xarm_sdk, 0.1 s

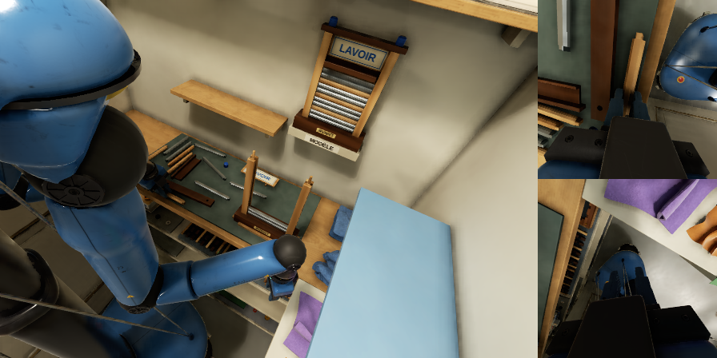R 320 -385 981, 0 0 -100, -58 -82 0, 26. L 327 196 889, 29 -10 -95, -93 -27 -26, 16. Base. Camera 39 -481 1696, 59 40 -70, 67 -73 15
right.set_servo_cartesian([320.3, -385.1, 981.3, -179.9, 0.2, -35.2])
right.set_gripper_position(238)
left.set_servo_cartesian([327.3, 196.3, 889.0, -165.0, -9.7, -76.2])
left.set_gripper_position(146)
base.move(0.0, 0.0, 0.0)

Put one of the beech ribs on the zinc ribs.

right.set_servo_cartesian([320.3, -385.2, 981.3, -179.9, 0.2, -35.2])
left.set_servo_cartesian([331.2, 180.6, 912.7, -164.5, -9.8, -75.8])
left.set_gripper_position(3)
base.move(0.1, 0.1, 0.0)
